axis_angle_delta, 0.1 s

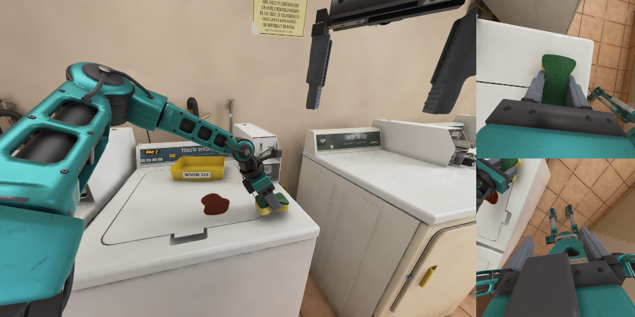R 345 36 1268, 0 0 -100, 0 -100 0, 94. L 531 195 961, 36 -35 -86, -70 -71 0, 42. Camera 118 51 1269, 78 52 -36, 55 -83 0

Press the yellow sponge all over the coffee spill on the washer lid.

right position: 0.0 0.0 0.0
left position: -1.3 2.4 1.0; rotation: -0.86 -0.01 -0.51 0.1; gripper: 3.5
